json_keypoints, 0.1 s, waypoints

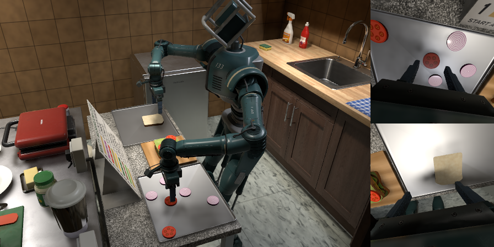R 393 -119 132, 0 0 -100, 10 -100 0, 110. L 440 447 51, 0 0 -100, 5 -100 0, 62. Base. Camera 601 1332 915, -21 -83 -52, -97 24 0
{"right": {"points": [392.5, -118.8, 251.7, 386.2, -54.0, 131.8, 399.0, -183.3, 131.7]}, "left": {"points": [440.4, 447.3, 171.4, 442.1, 406.0, 51.5, 437.9, 488.0, 51.3]}, "base": [0.0, 0.0, 0.000]}

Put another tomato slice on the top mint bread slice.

{"right": {"points": [393.5, -118.5, 251.4, 386.4, -53.6, 131.6, 400.6, -182.8, 131.2]}, "left": {"points": [438.5, 447.8, 143.4, 440.1, 406.5, 23.5, 436.0, 488.5, 23.3]}, "base": [0.1, -0.3, 0.000]}
